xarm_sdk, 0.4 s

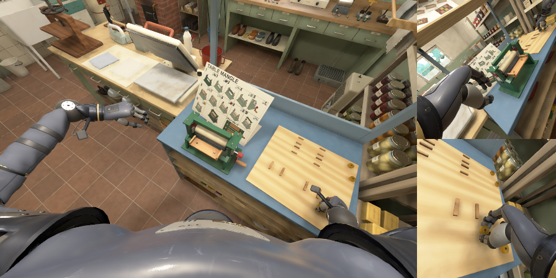R 237 -488 27, 0 0 -100, 51 -86 0, 19, tips 15 29 125, 24 62 125, 6 63 125, -10 40 65, -21 39 59. L 481 301 250, 18 -40 -90, -37 82 -43, 20, tips 15 -30 125, 24 -64 126, 7 -64 126, -10 -40 66, -22 -39 59. Base. Camera 118 4 747, 52 3 -85, 6 -100 0
right.set_servo_cartesian([237.2, -487.8, 27.1, -179.8, -0.2, 30.8])
right.set_gripper_position(164)
right.move_thumb(15.1, 29.1, 124.6)
right.move_index(23.9, 62.1, 125.3)
right.move_middle(6.3, 63.1, 125.2)
right.move_ring(-9.9, 40.2, 65.2)
right.move_little(-21.3, 39.3, 58.9)
left.set_servo_cartesian([480.7, 301.1, 250.5, -154.4, 0.0, -156.0])
left.set_gripper_position(173)
left.move_thumb(14.6, -29.6, 124.6)
left.move_index(23.9, -64.1, 125.6)
left.move_middle(6.7, -64.3, 125.8)
left.move_ring(-9.8, -40.5, 66.0)
left.move_little(-21.5, -39.2, 59.4)
base.move(0.0, 0.0, 0.0)

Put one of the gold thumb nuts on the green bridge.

right.set_servo_cartesian([236.5, -488.1, 63.4, -179.9, -0.2, 30.9])
right.set_gripper_position(26)
right.move_thumb(16.0, 40.9, 121.5)
right.move_index(23.1, 58.2, 124.2)
right.move_middle(6.2, 57.1, 122.9)
right.move_ring(-9.9, 40.2, 61.2)
right.move_little(-20.0, 39.3, 54.7)
left.set_servo_cartesian([480.7, 301.2, 250.5, -154.4, 0.0, -156.0])
left.set_gripper_position(176)
left.move_thumb(14.6, -29.1, 124.5)
left.move_index(23.9, -64.5, 125.6)
left.move_middle(6.7, -64.7, 125.7)
left.move_ring(-9.8, -40.2, 65.3)
left.move_little(-21.1, -39.0, 59.4)
base.move(0.0, -0.1, 0.0)
